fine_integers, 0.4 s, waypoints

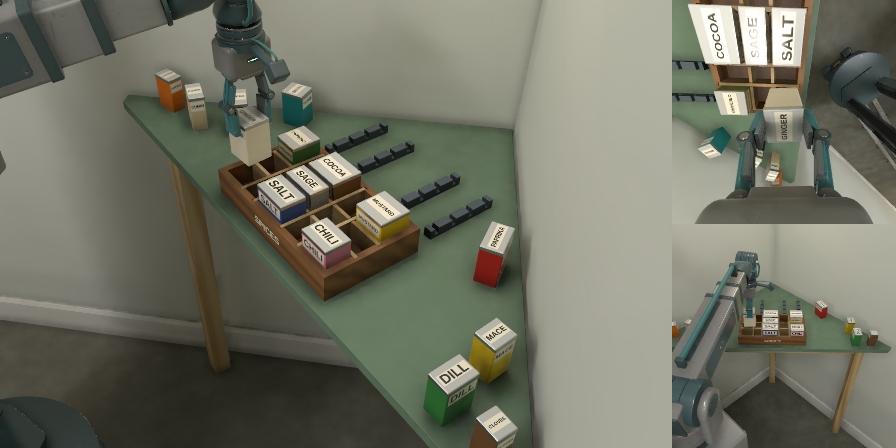R 528 291 161, 0 0 -100, -67 -74 0, 44. Camera 782 -543 711, -11 74 -66, 99 14 0
52847,29070,16116,29306,-11278,56,4399

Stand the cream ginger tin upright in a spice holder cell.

51471,30268,12692,28902,-12242,30,3422
